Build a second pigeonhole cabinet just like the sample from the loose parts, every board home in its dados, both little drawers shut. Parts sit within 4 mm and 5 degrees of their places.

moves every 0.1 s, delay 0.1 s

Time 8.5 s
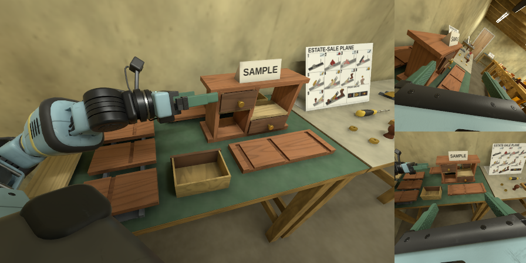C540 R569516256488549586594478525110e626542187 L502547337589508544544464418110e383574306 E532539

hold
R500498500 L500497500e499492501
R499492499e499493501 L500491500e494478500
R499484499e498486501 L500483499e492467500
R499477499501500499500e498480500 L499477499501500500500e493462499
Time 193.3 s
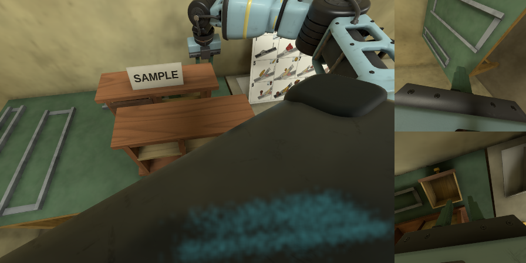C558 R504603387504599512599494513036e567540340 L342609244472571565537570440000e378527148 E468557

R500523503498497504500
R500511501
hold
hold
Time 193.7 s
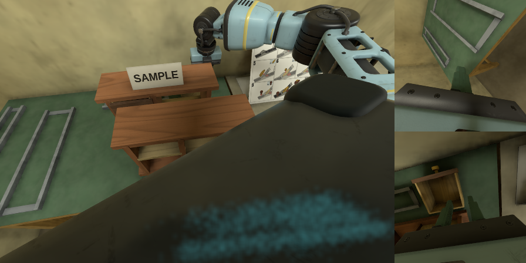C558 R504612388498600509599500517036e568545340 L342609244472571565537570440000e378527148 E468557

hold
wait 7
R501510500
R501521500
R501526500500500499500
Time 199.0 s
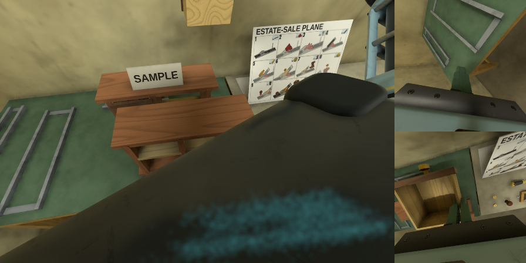C558 R516539370498600508599500515005e579515332 L342609244472571565537570440000e377528148 E468557

R500499500
hold
R500500500500500501500 B499502500
B498505500
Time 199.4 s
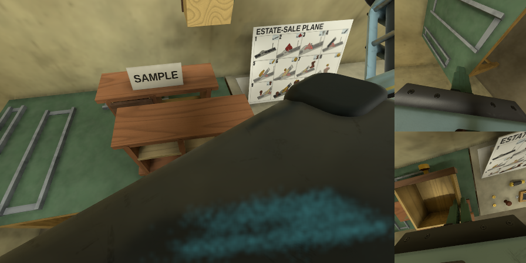C558 R516539370499600508599499516005e579515332 L342609244472571565537570440000e378527148 E468557

B497508500
B495512500
B494515500
B493518500
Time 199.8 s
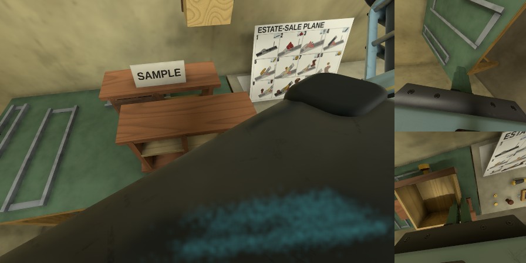C558 R516539370499600508599500516005e580515333 L342609244472571565537570439000e378527149 E468557

B492521500
B490525500
B489527500
B488529500
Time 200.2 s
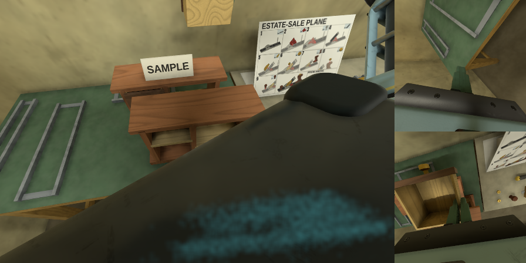C558 R516539370499600508599500516005e580515333 L342609244472571565537570439000e378527149 E468557

B488531500
B487534500
B486535500
B486536500
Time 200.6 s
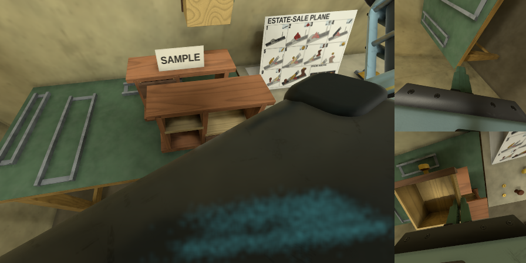C558 R516539370499600508599500516005e580515334 L342609244472571565537570439000e379527149 E468557

B485538500
B485539501
B484539501
B484539500
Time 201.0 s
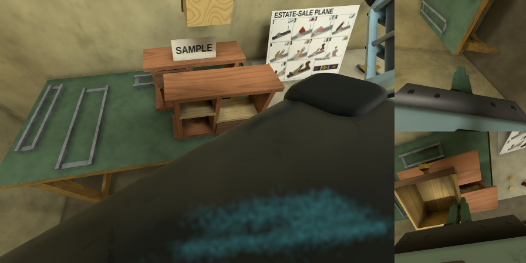C558 R516539370499600508599500516005e581515334 L342609244472571565537570440000e379527150 E468557

B485539500
B485538500
B485538500
B486537500
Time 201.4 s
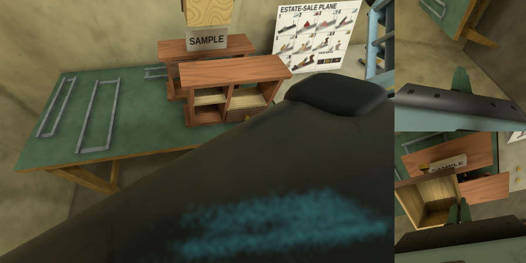C558 R516539370499600508599500516005e581515334 L342609244472571565537570440000e379527150 E468557

B486536500
B486534500
B487532500
B488530500
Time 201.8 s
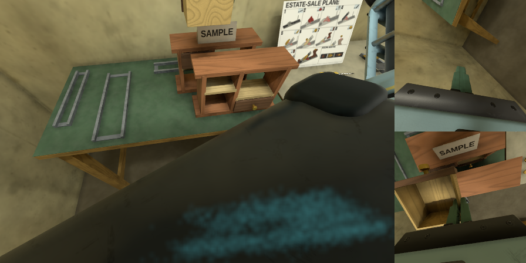C558 R516539370499600508599500516005e581515334 L342609245472571565537570440000e379527150 E468557

B489528500
B490525500
B492522500
B493520500
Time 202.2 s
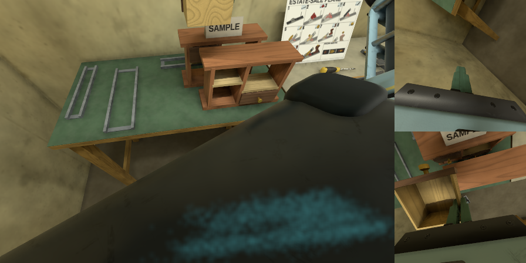C558 R516539370499600508599500516005e580515334 L342609245472571565537570440000e379527149 E468557

B493516500
B494513500
B496510500
B498506500
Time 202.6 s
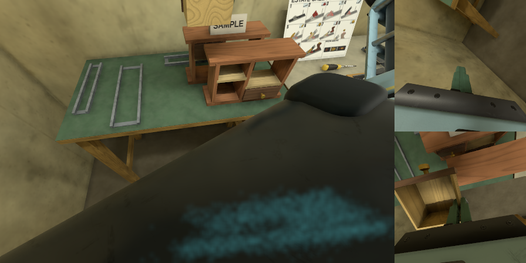C558 R516539370499600508599500516005e580515333 L342609245472571565537570440000e378527149 E468557

hold
hold
hold
hold
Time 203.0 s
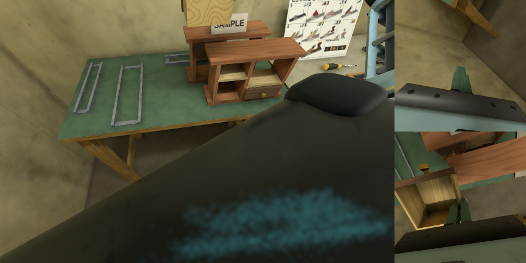C558 R516539370499600508599500516005e579515332 L342609244472571565537570440000e377527148 E468557

hold
hold
hold
hold
R493510501502504501500e501499500
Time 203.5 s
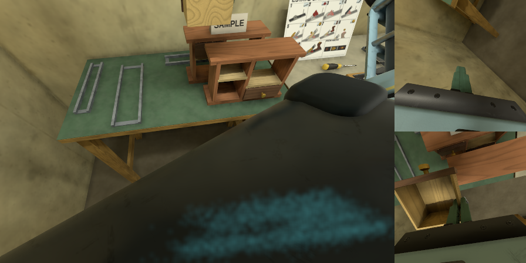C558 R516539370499600508599500516005e579515332 L342609244472571565537570440000e378527148 E468557

R485522502504509502500e500499500
R477534502505513503500e497505503
R471541503506516504500e492510506
R468545503506518504500e487512508
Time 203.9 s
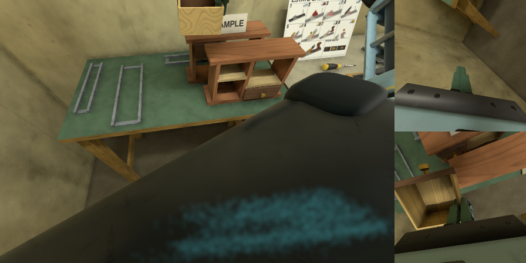C558 R510548371498599513600502504005e579516333 L342609245472571565537570440000e377528148 E468557

R468541502506518504500
R467543499504518504500
R467540498503518504500
R467539496502519503500
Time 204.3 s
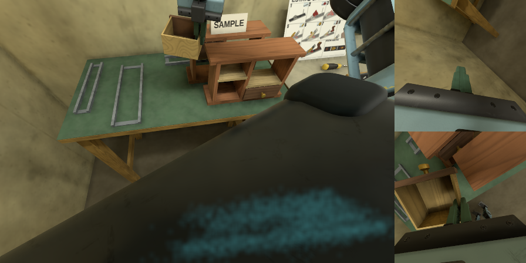C558 R496567371497598521597508477005e571521336 L342609244472571565537570440000e377527148 E468557

R467538494501519503500
R469536492500519504500
R471534491499519503500
R474533491498519503500
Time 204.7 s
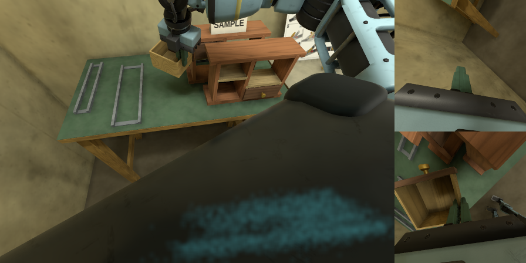C558 R483584369499597522586512451005e559527339 L342609244472571565537570440000e378527148 E468557

R476531490497518503500
R479530490496518502500
R481528490496518502500
R484527490496518501500
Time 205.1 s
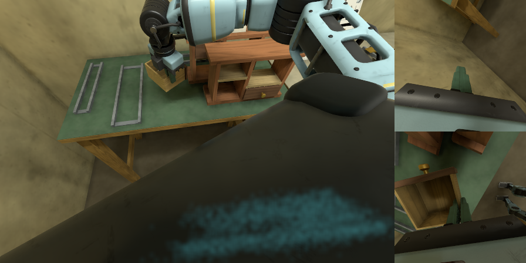C558 R472598364502598517569512428005e546533340 L342609244472571565537570440000e378527148 E468557

R486526490496519500500
R488525490496519500500
R489525489497518500500
R490525489497518499500
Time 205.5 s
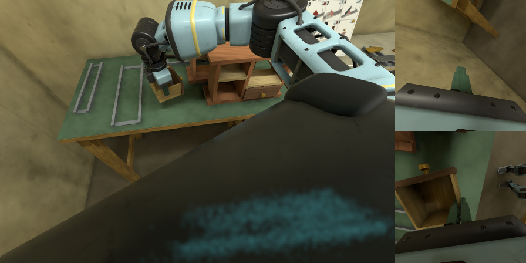C558 R466609360505599510546506411005e537540339 L342609244472571565537570440000e378527148 E468557

R491524489497517499500
R493520491498514499500
R496514494499510499500
R498506497500505500500
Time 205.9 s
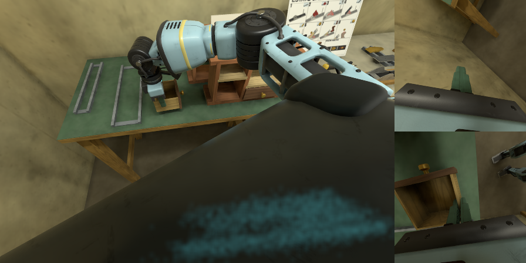C558 R462620355508600503522502403005e531547338 L342609244472571565537570440000e378527148 E468557

hold
R500499500
R500499500500500499500
hold
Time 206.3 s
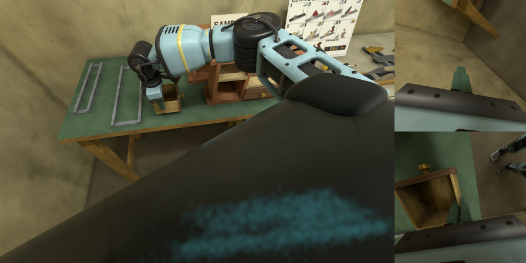C558 R461622355508600503518501402005e530548337 L342609245472571565537570440000e377527148 E468557

hold
R500500500501500500500
hold
hold
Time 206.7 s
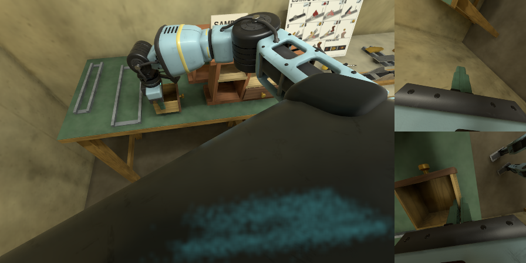C558 R461622355509600503518501402005e530548337 L342609244472571565537570440000e378527148 E468557

R500499500
R500500500
R501506499
R501513498
R501515498
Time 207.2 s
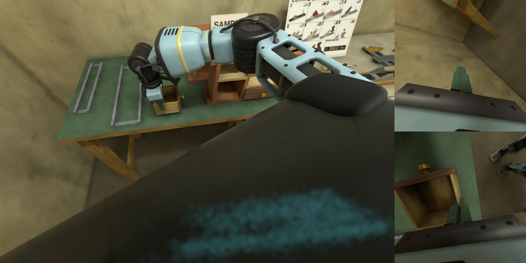C558 R462624354509600503518501402005e530548337 L342609245472571565537570440000e378527148 E468557

R501512499500499500531
R501507499
hold
hold
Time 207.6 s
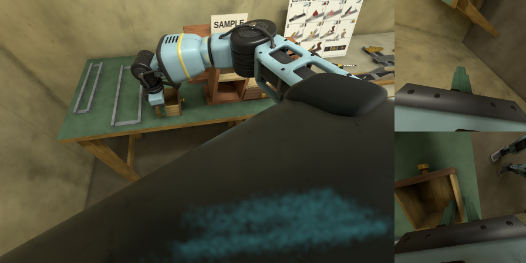C558 R462628354509600503518501402032e530551337 L342609245472571565537570440000e377527148 E468557

R500499500
R500492500
R500484500
R500477500
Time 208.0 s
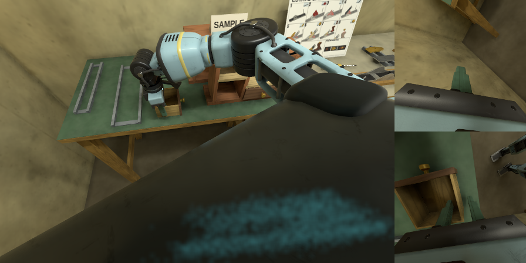C558 R462626354509600503518501402036e530550337 L342609244472571565537570440000e378527148 E468557

R500473500
R500476500
R500483500
R500491500
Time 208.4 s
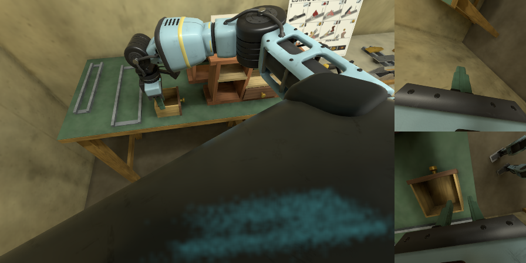C558 R462616354509600503518502402036e531545338 L342609245472571565537570440000e377527148 E468557

hold
hold
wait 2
B500502497
B501507488
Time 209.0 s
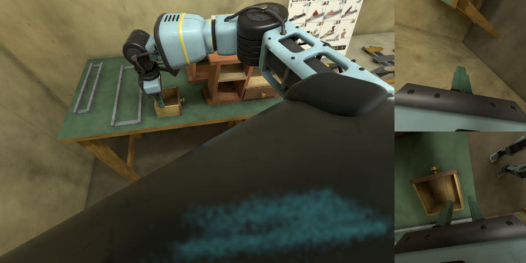C558 R462614354509600503518501402036e531544338 L342609245472571565537570440000e377527148 E468557

B501514475
B502520463
B503526453
B504530446
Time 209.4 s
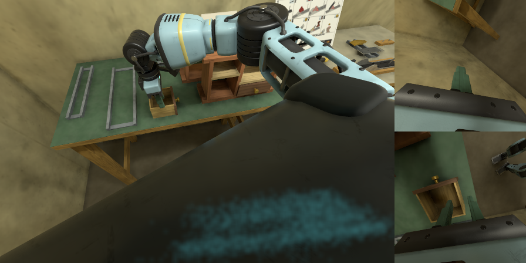C558 R462614354509600503518501402036e530544339 L342609245472571565537570440000e380527147 E468557

B504533441
B504533441
B504531444
B503528449
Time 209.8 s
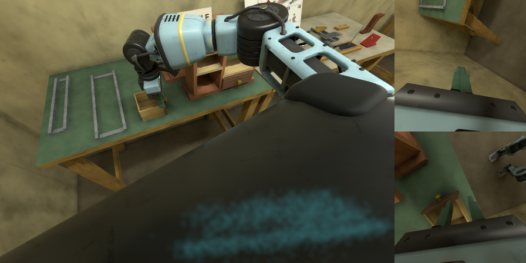C558 R462614354509600503518501402036e531544339 L342609245472571565537570440000e381528147 E468557

B503524457
B502518468
B501510481
hold
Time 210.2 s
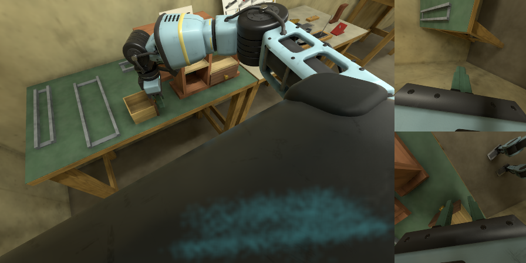C558 R462614354509600503518501402036e532544339 L342610245472571565537570440000e379527148 E468557

hold
hold
hold
hold
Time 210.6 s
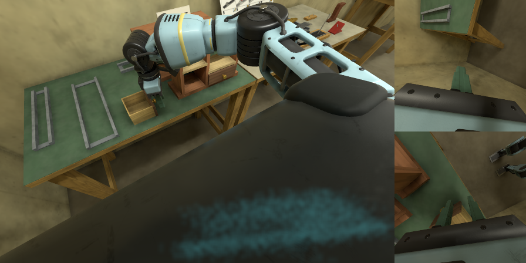C558 R462614354509600503518501402036e531544338 L342609244472571565537570440000e377527148 E468557

hold
hold
R498499500499494501500
R494499500498487503500
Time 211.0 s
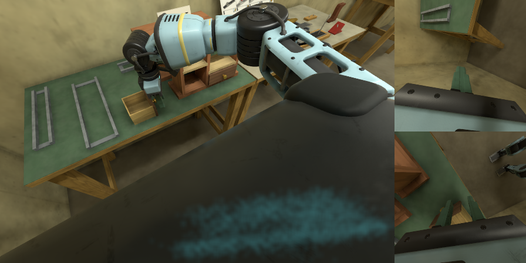C558 R462614354509600503519501402036e531544338 L342609244472571565537570440000e377527148 E468557

R491498500498480504500
R490497501498476505500
R490497501498474506500
R490498500499473506500
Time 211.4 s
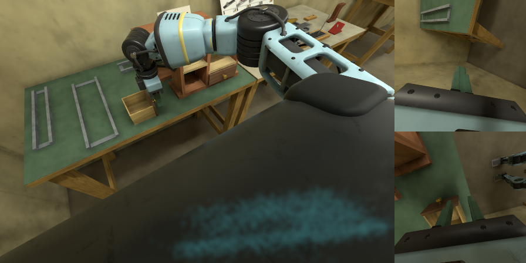C558 R458613354502600501548500413036e531544338 L342609245472571565537570440000e378527148 E468557

R491498500499473506500
R491498500500472506500
R493498501501473505500
R493498500501473505500
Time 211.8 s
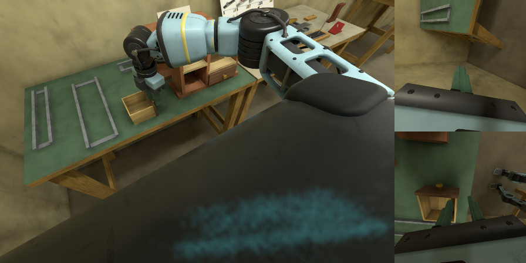C558 R454612354493600500579505439036e533546338 L342609245472571565537570440000e378527148 E468557

R494499500501473505500
R496500500502473505500
R497500501502473505500
R497500501502473505500
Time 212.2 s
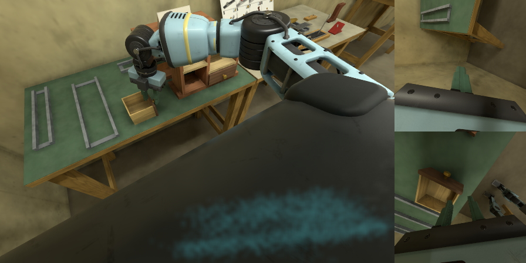C558 R452612354486599498596513476036e534547338 L342609245472571565537570440000e378527148 E468557

R497500500503473505500
R497500499504473505500
R498500500504473505500
R498501500504473505500
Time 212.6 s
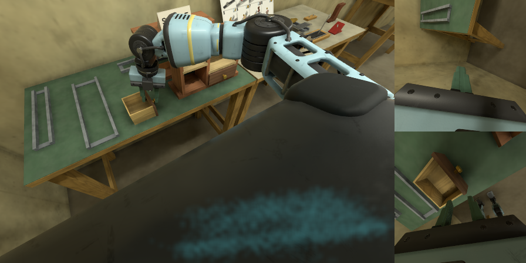C558 R450612354481598496597520516036e536549339 L342609245472571565537570440000e378527148 E468557

R498500500504474505500
R498500500504474505500
R498500500504473506500
R499500500505473506500e504500501
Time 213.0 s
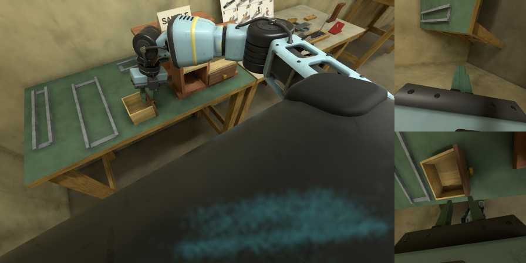C558 R450612354475597493581524554036e538550339 L342609245472571565537570440000e378527148 E468557

R498500500505473506500
R498499500505474505500
R499501499505474505500
R498499500506474506500
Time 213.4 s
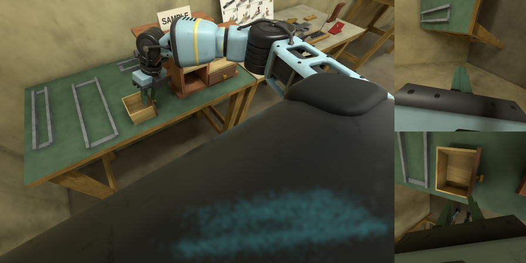C558 R449612354471595489551525582036e539551339 L342609245472571565537570440000e377528148 E468557

R498500500506474506500
R498501500506474506500
R498501500506473506500
R498500500506474507500
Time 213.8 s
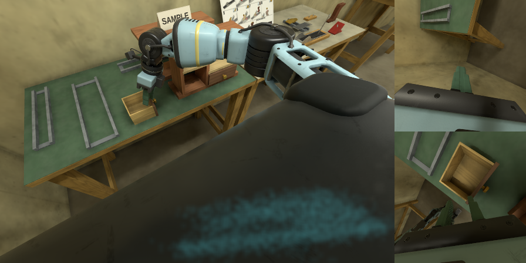C558 R448612354468594486513519597036e539553339 L342609245472571565537570440000e377528148 E468557

R497499499506474507500
R498500499506474506500
R498500499507474506500
R498500499506475507500
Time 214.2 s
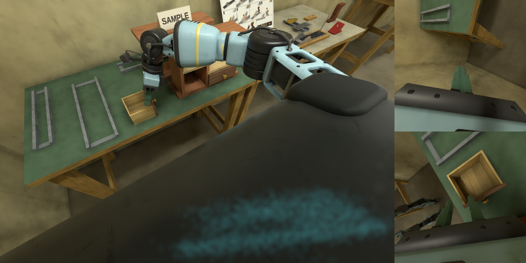C558 R447612354465592481473509596036e539555339 L342609245472571565537570440000e377528148 E468557

R499500500505480506500
R500500500504487504500
R500500500502493502500
hold
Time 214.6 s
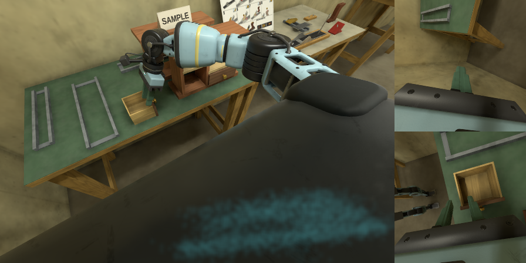C558 R447612353464591478449500586036e539557339 L342609245472571565537570440000e377528148 E468557

hold
hold
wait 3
R499510498
R498520496501499501500
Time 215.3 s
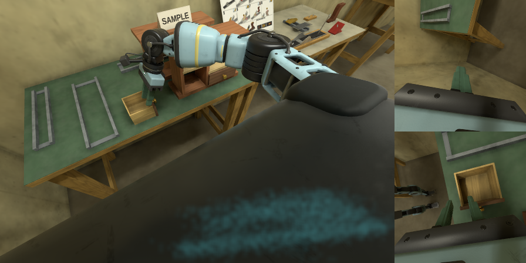C558 R447612353464591478448500585036e539557339 L342609245472571565537570440000e377528148 E468557

R497526496
R496524497
R496522497
R496519498
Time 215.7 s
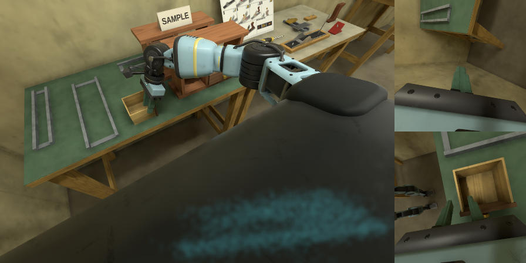C558 R445622352463590478447499585036e538562337 L342609245472571565537570440000e377528148 E468557

R498511499
hold
hold
R500500500500500500464
hold
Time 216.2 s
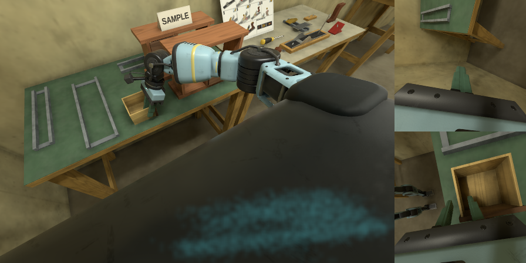C558 R444626351463590478447499585036e536564336 L342609245472571565537570440000e377528148 E468557

hold
hold
hold
hold
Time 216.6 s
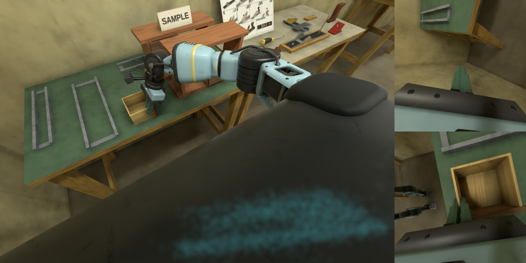C558 R444626351463590478447499585005e536564336 L342609245472571565537570440000e377528148 E468557

R500498500
R500487500
R500474500
R500470500
R500473500
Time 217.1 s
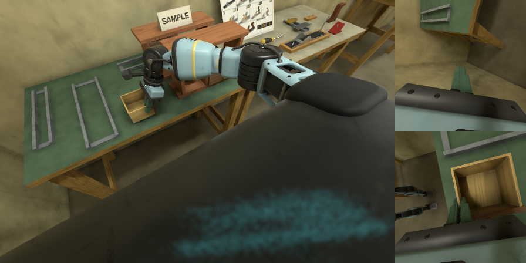C558 R444621351463590478447499585005e537562337 L342609245472571565537570440000e378528148 E468557

R500484501
R500493501
hold
hold
